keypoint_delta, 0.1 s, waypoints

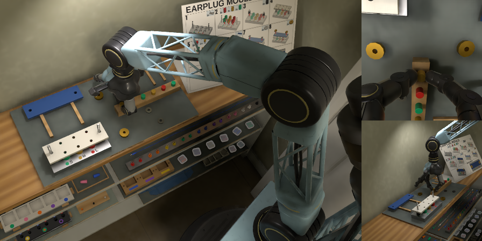R -58 1048 657, -3 100 4, -52 -5 85, 10, tips 0 -18 175, 30 115 165, 0 15 177, -30 118 163. Camera 1108, 11 86 50, 99 -12 0

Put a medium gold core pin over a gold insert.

R500484500494499508505500491t500507498i500493505m500485494r500492506
